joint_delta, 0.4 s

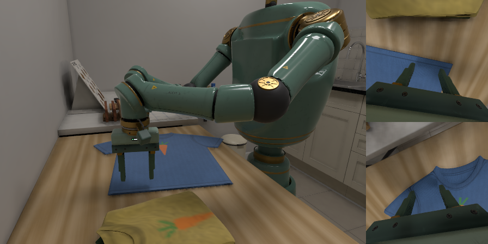R joints 45 6 -25 81 142 147 61, 531 -152 44, 0 0 -100, -100 9 0, 60. L joints 65 29 -60 72 96 -112 -24, 567 228 44, 0 0 -100, 100 -9 0, 60. Torso joints 321. Base. Camera 601 772 347, -26 -92 -29, -96 27 2

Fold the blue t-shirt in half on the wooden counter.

R472472536473494435510500 L478489501472460542463500
